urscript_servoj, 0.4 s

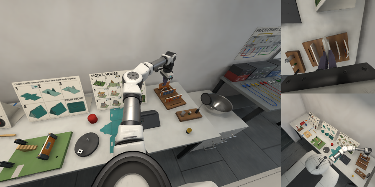R joints 3 98 96 56 80 89 -156, 814 -340 163, 0 0 -100, 99 13 0, 5. Torso joints 677. Base. Camera 250 -17 651, 70 -15 -70, -21 -98 0
servoj([0.0499, 1.7105, 1.6789, 0.9734, 1.3906, 1.5614, -2.7165])
rq_move(243)
set_torso([0.677])
set_base([0.000, 0.000, 0.0000])

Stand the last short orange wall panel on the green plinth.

servoj([0.0534, 1.7108, 1.6798, 0.9718, 1.3914, 1.5623, -2.7180])
rq_move(255)
set_base([0.015, 0.033, 0.0017])
